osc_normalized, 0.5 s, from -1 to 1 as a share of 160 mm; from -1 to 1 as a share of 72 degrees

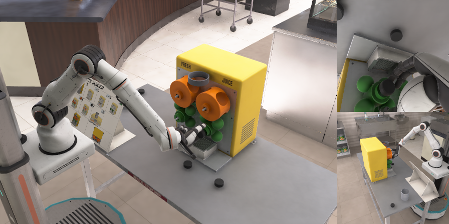R 526 -448 191, 100 -1 0, 0 50 -87, 60, tips 22 28 176, 35 111 179, 9 107 178, -14 57 93, -31 56 84. Base. Camera -469 -1208 1135, 60 57 -56, 69 -73 -1

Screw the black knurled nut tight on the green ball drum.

[-0.001, -0.093, 0.233, 0.000, 0.000, 0.000, 0.20, 0.000, 0.000, 0.000, -0.002, -0.033, -0.012, 0.000, 0.000, 0.000, 0.000, 0.000, 0.000, 0.001, -0.001, 0.006, 0.000, 0.000, 0.000]
